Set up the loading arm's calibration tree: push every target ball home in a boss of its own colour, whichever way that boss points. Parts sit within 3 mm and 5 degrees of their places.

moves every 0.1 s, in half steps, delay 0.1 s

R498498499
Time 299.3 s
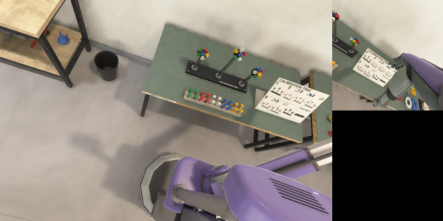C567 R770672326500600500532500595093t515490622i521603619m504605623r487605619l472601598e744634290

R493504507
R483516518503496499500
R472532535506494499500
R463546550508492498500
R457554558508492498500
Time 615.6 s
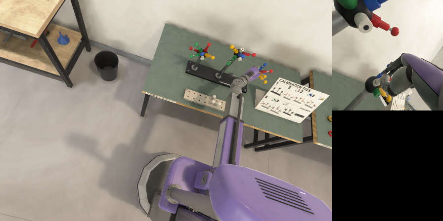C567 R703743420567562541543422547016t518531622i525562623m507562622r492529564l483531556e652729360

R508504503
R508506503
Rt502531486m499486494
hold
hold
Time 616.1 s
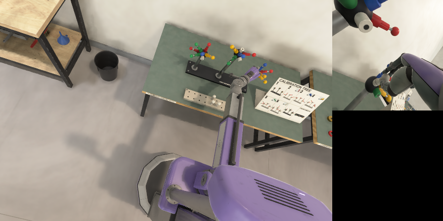C567 R703743420567562541542422547016t517531622i525562623m506562622r492529564l483531556e652729360

hold
R506502502
R504500501
R503500499
R501498498
Rt501532485m499487494
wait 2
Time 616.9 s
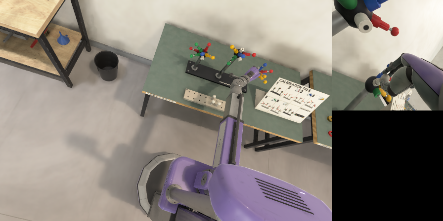C567 R703743420567562541543423547016t517530622i524561623m505561622r492529564l483531556e652729360

Rt500517494i498491497m500493497
Rt501500500i501500500m501500500r500500501
Rt500499500i500501500m501501500r500500501
Ri500501500r500500499
Rt500501499i500501500m500501500r500500499
Rt500500499i500502500m500502500r499500500
Rt500496499i500505500m500506500r500500501l500500501
Rt499494499i499508500m500509500r500501507l500500506
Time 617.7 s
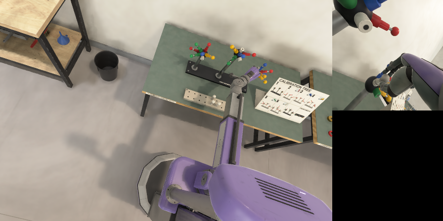C567 R703743420567562541543423547021t517527622i525563623m506563622r492529565l483531556e652729360

Rt498495500m500507500l500499507
Rt498499500r500501504l499500510
R496494495r499501503l499500504
R488488490r499501503l500500502
R481482485r499501503l500501502
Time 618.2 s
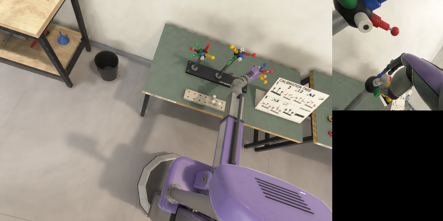C567 R703743420567562541543423547034t515522621i524571623m506572622r492530572l482531565e651729360

R476478482r500501503
R476476482r500501503l500501502
R478478483l500501502
R483486489r500500502l500501504
R492492494
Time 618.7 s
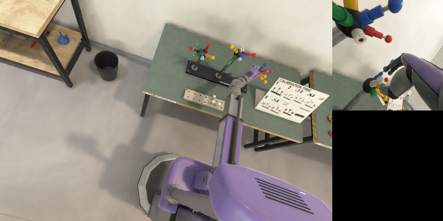C567 R698738416567562541543423547033t515523621i524571623m506572622r491531577l482532567e646725356

Rl500500502
hold
hold
R493506493498502503500
R482512488497502508500
R469520482494504513500
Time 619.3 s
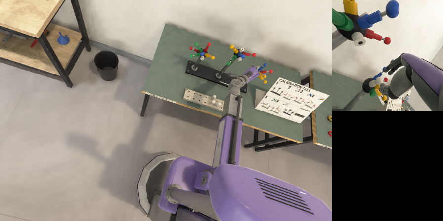C567 R696738415567562540543423547033t515523621i524571623m506572622r491531578l482532570e645724355

R459528475492506516500
R443536470488508521500
R432542465486508524500
R426546463484508528500
R427548462484508528500
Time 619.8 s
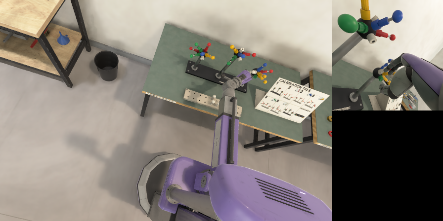C567 R683747409558575532557435550033t515523621i524571623m506572622r491531578l482532570e634724352

R427550462484510528500
R427552462483510529500
R429552463483508529500
R428552464484508528500
R434552466485508526500
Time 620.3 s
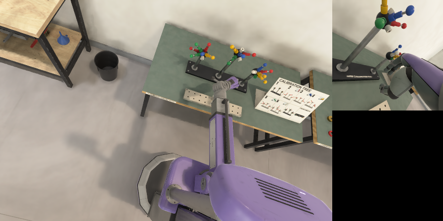C567 R663761399540590517574458552033t515523621i524571623m506572622r491531578l482532570e622724348

R443554467485508523500
R458558472488506518500
R474562478493504514500
R489564483
R502560489
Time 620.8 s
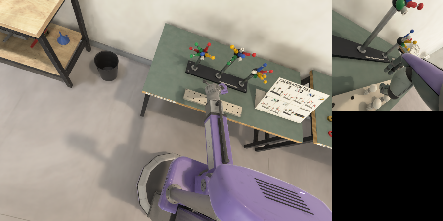C567 R650776391524597505583477551033t515523621i524571623m506572622r491531578l482532570e615729346

R509550494
R508542498
R506532499
R506524499
R504512498
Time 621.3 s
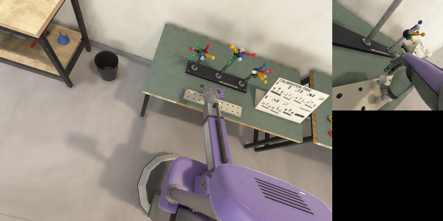C567 R650789390522597505583478551033t515523621i524571623m506572622r491531578l482532570e616740346

R503504499
hold
R501498498
hold
Rt500503500i500498500m500498500
R502500497t500504500i500497500m500496500
hold
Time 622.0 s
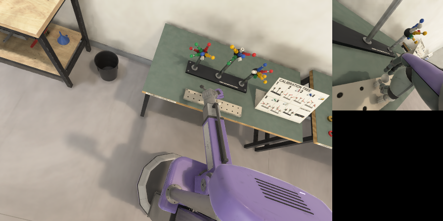C567 R651791390522597505583478551033t515523621i524571623m506571622r491531578l482532570e616741346

Rt500503500i500497500m500496500
Rt500503500i500497500m500496500
Ri500497500
Rt500503500i500497500m500496500
Rt500503500i500497500m500496500
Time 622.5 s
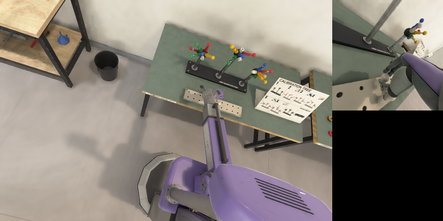C567 R651791389522597505583478551022t515528621i524566623m506565622r491531578l482532570e616741346

Rt500499500i500496500
Rt500505499i499499500m500499500r500500499
Rt502518494i498493498m500493497r500499496l501500498
R499500497t504530487i498488496m499488494l502499496
Rt504531486i498485495m499485493r500499496
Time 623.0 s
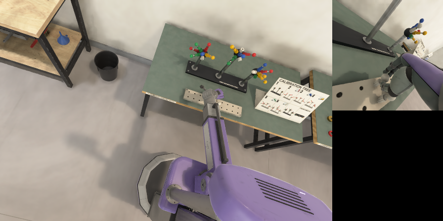C567 R651791389522597505583478551019t515530622i523564623m506563623r491531578l482532570e616741346

R501498498i498483495m499484493r500499496l502500496
Rr500499496l502500496
Rr500499496
Rm500485493r500499496l501499496
hold
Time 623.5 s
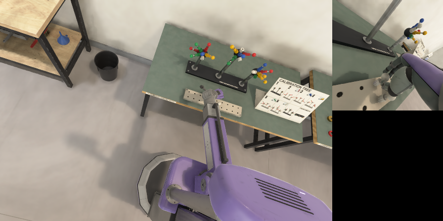C567 R651792389522597505583478551016t515532621i524564623m505562622r492530572l484531563e616741346

Rt503529486r500499496l500499497
Rr500499496l500500498
R501488498
R501478498r500500496l500501498
R499472497
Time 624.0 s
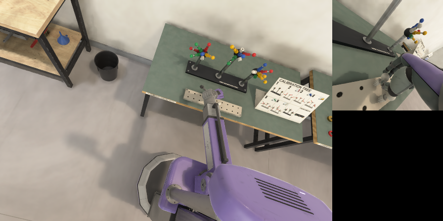C567 R651791389522597505583478551016t515532621i524564623m506562622r492528568l483530558e616741346

R501470498
R503464499r500500497
R502456501
R502442501
R501428503500502500500
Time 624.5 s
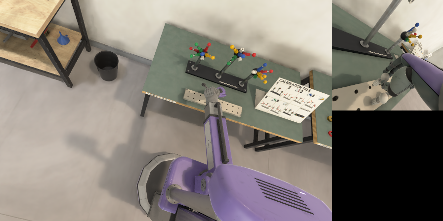C567 R651782389522597505583478551016t515532621i524564623m506562622r492528565l483531556e616734345

R496422507498504499500
R488420511498508499500
R475420520499514497500
R462422528499520494500
R452424533497524493500
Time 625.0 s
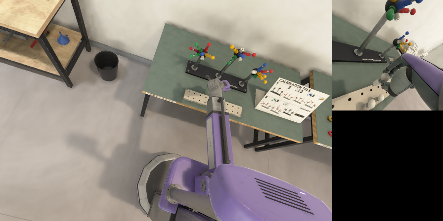C567 R648763392523597503586478546016t515532621i524564623m506562622r492528564l483531556e613718350

R445426536497528493500
R444424537497528493500
R446422541497528493500
R460420546499522494500
R476418551498514496500
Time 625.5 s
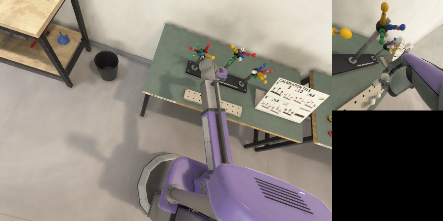C567 R635743401529596494593474525016t515532621i525564623m506562622r492528564l483531556e597703368

R496414553
R515416553500494500500
R534422551502484501500
R546428550502478501500
R556432549502472501500
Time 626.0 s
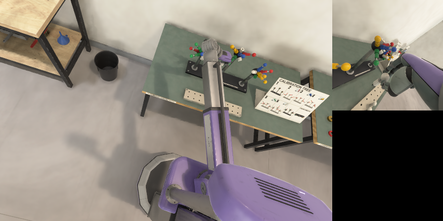C567 R635722415530595493593473524016t515532621i525564623m506562622r492528564l483531556e596685384

R563434546502468504500
R568440542504466505500
R571440542504464505500
R571438545505464503500
R571438545505466503500
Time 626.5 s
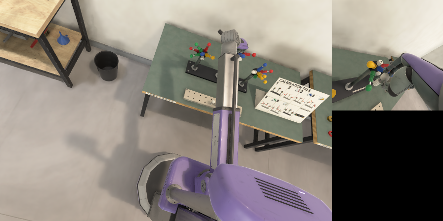C567 R650706428527596502584476548016t515532621i525564623m506562622r492528564l483531556e614670386

R571442545504466505500
R569452541504466505500
R561474535505470503500
R546498525503478502500
R527516513503486502500
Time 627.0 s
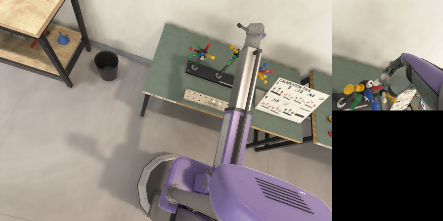C567 R667694440521597511567478570016t515532621i525564623m506562622r492528564l483531556e636658389

R511520502
R502514497
hold
hold
hold
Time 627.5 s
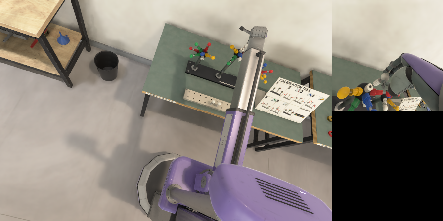C567 R670697443520597513563477574016t515532621i525564623m506562622r492528564l483531556e640662389

R504502498
R504508498t503528487i496482495r500501498
R504512498499500502500
R502510497
R502508497
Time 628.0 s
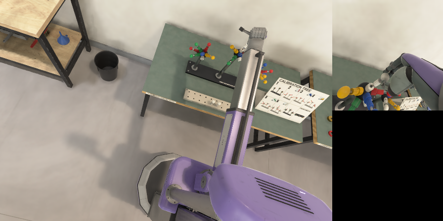C567 R671699443519597513563478574016t515532621i524564623m506562622r492529564l483531556e641663389

R502506497
R501506498
R501506498
R499506497
R501506496
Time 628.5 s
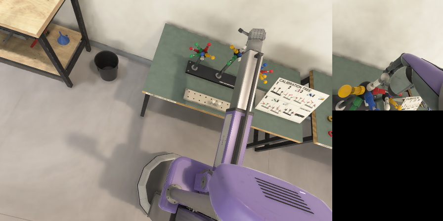C567 R671702443519597512563478574016t515532621i523564623m506562622r492529564l483531556e641665390

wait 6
R501496496
hold
hold
hold
R499502497
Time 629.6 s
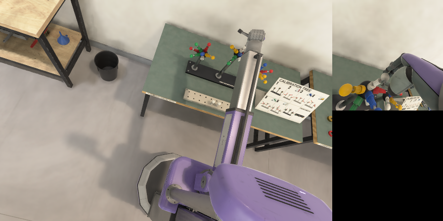C567 R671703443519597513563478574016t515532621i523564623m506561622r492529564l483531556e641666389

R499506497
R502510497
R502510497
R502508497
R499506497
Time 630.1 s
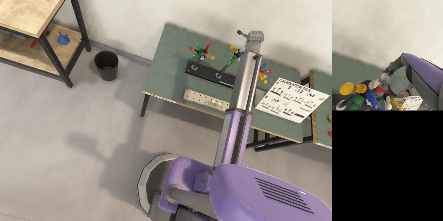C567 R671705443519597513563478574016t515532621i523564623m506561622r492529564l483531556e641668389

R502506497
R502506497
hold
hold
Rt502527488
hold
R502504497
R502500497
R502498497
R502496497
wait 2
Rt501515495i499491498m500493497r500500499
Rt500501500i500501500m500501500r500500501
Rt500499500r499500500
Rm500501500r500500499
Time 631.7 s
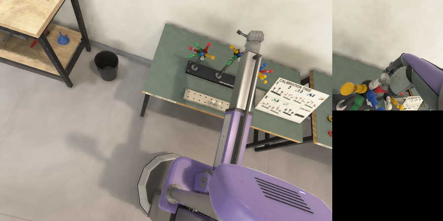C567 R671705443519597513563478574019t516530622i524566623m506562622r492529564l483531556e641668389

Rt500500499i499500500r500500499
Rt500499500i500501500m500501500
Rt500495500i500504500m500505500r500500501
Rt500492500i500508500m500510500r499501505l500500502
Rt500494500i500505499m500507500r499501506l499500509
Rt500498500i500501499l500500506
Ri500499500r500502508l500501509
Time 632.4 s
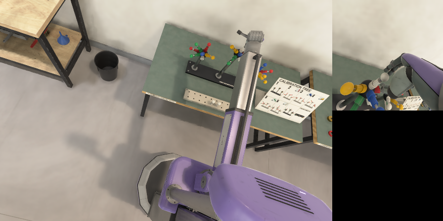C567 R671705443519597512563478574034t515523622i523573623m506571623r492529568l483531559e641668389

Rr500501507l500501505
R499492497r500500505l500502504
R499480497r500501502l500501502
R502468497l500501503
R502460497l500500503
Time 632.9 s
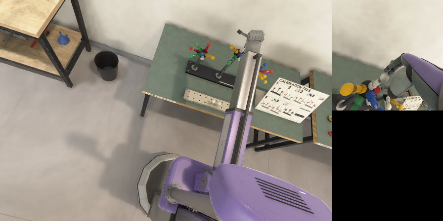C567 R671703443519597512563478574033t515523622i524572623m506571623r492531577l482532568e641667389

R502460497l500500502
R501466498
R501476498l500500501
hold
hold
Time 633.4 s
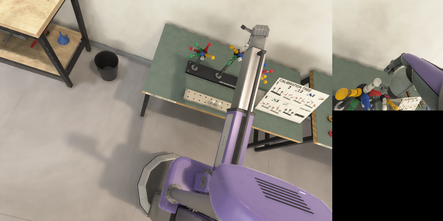C567 R671695443519597512563478574033t515523622i524572623m506571623r492532578l482532570e641659390

hold
R494498491504498498500
R487500484508496496500
R475504476513492492500
R465506472516490487500
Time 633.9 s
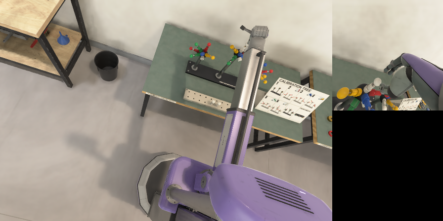C567 R669695442520597515562475574033t515523622i524572623m506571623r492532578l482532570e640660387

R455510463520488484500
R446516455524486482500
R441530444524486482500
R440542434519486482500
R450556431513492484500
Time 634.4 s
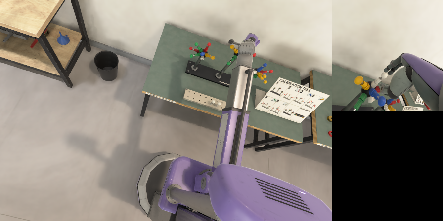C567 R658699433531589534549454574033t515523622i524572623m506571623r492532578l482532570e628673369

R465566434504498491500
R479574438495504497500
R490578438487508501500
R502580442481512504500
R509582446477516506500
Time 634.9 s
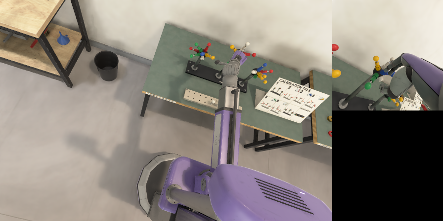C567 R649717416538585537544449574033t515523622i524572623m506571623r492532578l482532570e618691351

R513582448475518510500
R513582448475518510500
R514582449475518510500
R514582449475518510500
R516582451475518510500
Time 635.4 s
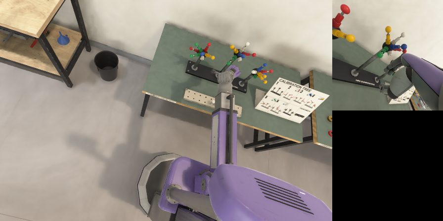C567 R652739402535593512558468575033t515523622i524572623m506571623r492532578l482532570e618702348

R515584448473518508500
R517584449475518510500
R516582451475518510500
R516580453477516509500
R513576456481514507500
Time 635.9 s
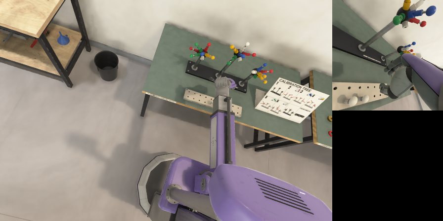C567 R655762388527595486571489569033t515523622i524572623m506571623r492532578l482532570e621714348

R511572462485510505500
R510568466491506503500
R509564472
R507558478
R505548484
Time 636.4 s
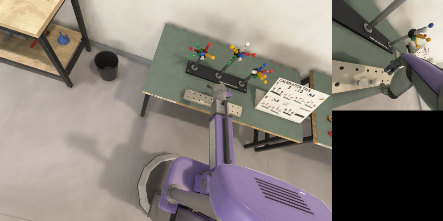C567 R658781379522594474577500564033t515523622i524572623m506571623r492532578l482532570e624728347

R505538489
R504530493
R504524493
R503514495
hold
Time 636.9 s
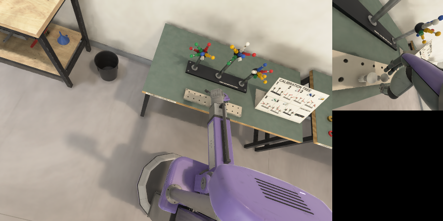C567 R659791376522594474577500564033t515523622i524572623m506571623r492532578l482532570e625736345

hold
hold
hold
R500498500
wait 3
R502498501t500503500i500495499m500497500
R503498502t500504500i500493499m500496500
Ri500494500m500496500
